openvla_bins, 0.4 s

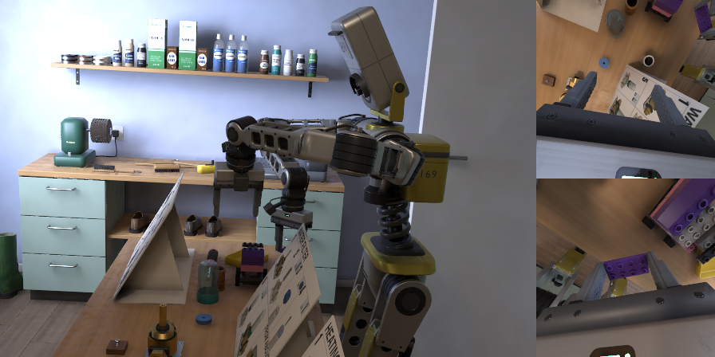R 60 202 1684, -6 97 23, -79 -19 58, 63. L -77 78 1436, -10 88 46, 98 0 20, 84. Base. Camera 706, 6 -97 -23

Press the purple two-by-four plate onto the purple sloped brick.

109 102 127 131 80 116 123 128 128 128 128 128 128 194 128 128 128
